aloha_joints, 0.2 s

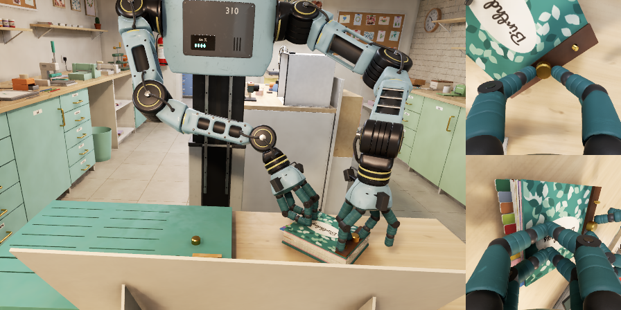R joints 33 -10 -84 66 10 -47 35, 385 240 46, 39 51 -77, 47 61 64, 0, tips 18 0 127, 19 7 132, -19 8 133, -19 1 128. L joints 50 53 -74 81 -111 71 129, 483 330 61, 0 0 -100, -19 98 0, 16, tips 19 16 133, 19 -16 133, -19 -56 131, -19 56 131. Torso joints 835. Base. Camera 1062 40 441, -94 2 -33, 0 100 4
[0.881, 0.928, -1.285, 1.417, -1.934, 1.238, 2.257, 0.14, 0.019, 0.016, 0.133, 0.019, -0.016, 0.133, -0.019, -0.056, 0.131, -0.019, 0.056, 0.131, 0.582, -0.178, -1.463, 1.153, 0.181, -0.818, 0.615, 0.00, 0.018, 0.000, 0.127, 0.019, 0.007, 0.132, -0.019, 0.008, 0.133, -0.019, 0.001, 0.128, 0.835, 0.000, 0.000, 0.000]

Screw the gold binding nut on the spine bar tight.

[0.904, 0.920, -1.321, 1.427, -1.938, 1.231, 1.852, 0.01, 0.019, 0.014, 0.133, 0.019, -0.011, 0.132, -0.019, -0.056, 0.132, -0.019, 0.055, 0.131, 0.582, -0.181, -1.463, 1.145, 0.181, -0.815, 0.615, 0.00, 0.018, 0.016, 0.117, 0.019, -0.029, 0.105, -0.019, -0.029, 0.105, -0.019, 0.028, 0.108, 0.835, 0.000, 0.000, 0.000]
